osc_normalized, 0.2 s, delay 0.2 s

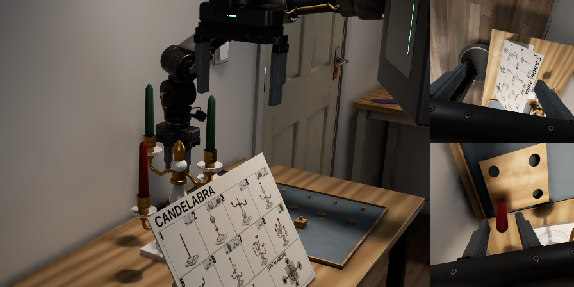R 586 -373 933, 0 0 -100, -89 46 0, 42. L 419 295 1307, 0 0 -100, 87 -50 0, 110. Camera 399 1166 1507, 5 -95 -31, -100 -7 3

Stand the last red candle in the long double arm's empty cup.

[0.005, -0.001, -0.002, 0.000, 0.000, 0.000, 0.24, 0.000, 0.000, 0.000, 0.000, 0.000, 0.000, -1.00]
